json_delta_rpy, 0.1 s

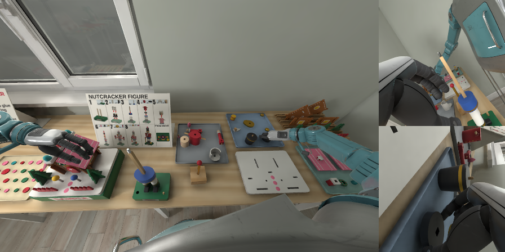R 420 -586 24, 54 -22 -81, 39 92 1, 31, tips 15 14 124, 15 77 125, 6 44 69. L 391 254 261, -33 -47 -82, 13 84 -53, 43, tips 15 -18 124, 24 -76 126, 7 -76 126. Base. Head -16 48. Camera 111 -22 625, 64 -18 -74, -28 -96 0

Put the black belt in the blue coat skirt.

{"right": {"position": {"x": 0.0, "y": 0.0, "z": 4.9}, "grip": 0.17, "middle": {"middle_x": 0.0, "middle_y": 0.0, "middle_z": -0.9}}, "left": {"grip": 0.44}}
